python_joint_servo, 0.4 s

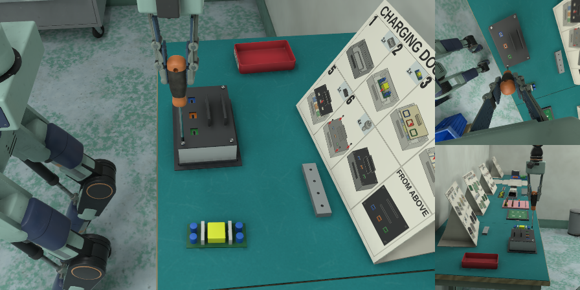R joints 75 21 69 113 -23 62 -79, 416 -120 242, -1 -1 -100, 99 -12 -1, 31. Torso joints 355. Base. Camera 435 -707 687, 6 67 -74, 100 -8 0
arm.servo_j([1.317, 0.363, 1.212, 1.972, -0.398, 1.079, -1.382])
arm.gripper.move(0.031)
torso.move(0.355)
base.move(0.000, 0.000, 0.000)

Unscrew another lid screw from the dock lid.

arm.servo_j([1.161, 0.269, 0.991, 1.968, -0.275, 1.039, -0.557])
arm.gripper.move(0.000)
